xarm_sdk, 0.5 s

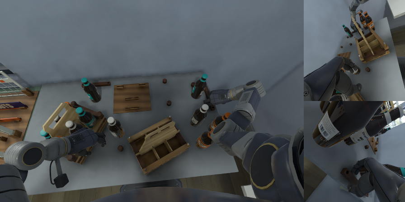R 478 -394 27, 36 -8 -93, 0 100 -9, 36, tips 15 21 124, 24 72 126, 6 72 126, -10 40 66, -21 39 59. L 250 203 173, -1 0 -100, -58 81 1, 41, tips 15 -19 124, 24 -75 125, 6 -74 125, -10 -40 66, -21 -39 59. Base. Head -6 60. Camera 98 -7 774, 49 -5 -87, -10 -99 0
right.set_servo_cartesian([478.4, -394.4, 26.6, -174.7, 20.9, -178.2])
right.set_gripper_position(318)
right.move_thumb(14.6, 21.2, 124.1)
right.move_index(23.6, 72.2, 125.6)
right.move_middle(6.5, 72.0, 125.5)
right.move_ring(-9.7, 39.9, 65.7)
right.move_little(-21.4, 38.8, 59.4)
left.set_servo_cartesian([250.3, 202.5, 172.8, 179.7, -0.4, -144.4])
left.set_gripper_position(363)
left.move_thumb(15.4, -18.5, 124.5)
left.move_index(23.8, -74.7, 125.2)
left.move_middle(5.8, -74.3, 125.1)
left.move_ring(-9.8, -40.4, 65.7)
left.move_little(-21.5, -39.3, 59.2)
base.move(0.0, 0.0, 0.0)
head.move(-5.7, 60.1)

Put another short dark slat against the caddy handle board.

right.set_servo_cartesian([478.0, -393.9, 20.9, -174.7, 20.9, -178.3])
right.move_thumb(14.7, 21.2, 124.0)
right.move_index(23.6, 72.3, 125.6)
right.move_middle(6.5, 71.9, 125.5)
right.move_ring(-9.7, 40.1, 65.3)
right.move_little(-21.3, 38.8, 59.5)
left.set_servo_cartesian([250.2, 202.6, 172.8, 179.7, -0.4, -144.4])
left.move_thumb(15.3, -18.8, 124.5)
left.move_index(23.7, -75.2, 125.1)
left.move_ring(-9.8, -40.4, 65.6)
left.move_little(-21.3, -39.3, 59.2)
base.move(0.1, 0.0, 0.0)
head.move(-5.8, 60.1)
